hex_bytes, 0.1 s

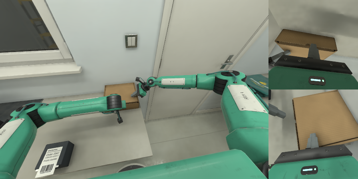R -13 541 503, -70 71 3, -6 -9 99, 0. L -116 536 383, -8 87 49, -99 0 -15, 0. Base. Camera 650, 0 69 73, 100 0 0

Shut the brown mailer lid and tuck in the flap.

7EE80081A800800800F928148077EE800800800FB8800800800
